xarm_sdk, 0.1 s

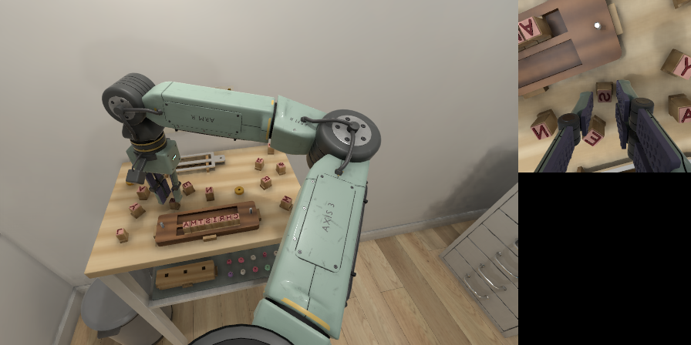R 651 125 52, 0 0 -100, 35 94 0, 24. Base. Camera 237 -16 478, 72 -14 -68, -19 -98 0
arm.set_servo_cartesian([650.8, 124.9, 52.4, -179.8, 0.1, 159.7])
arm.set_gripper_position(170)
base.move(0.0, 0.0, 0.0)

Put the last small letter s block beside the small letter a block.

arm.set_servo_cartesian([650.8, 125.0, 47.4, -180.3, 0.0, 160.2])
base.move(0.0, -0.2, 0.0)
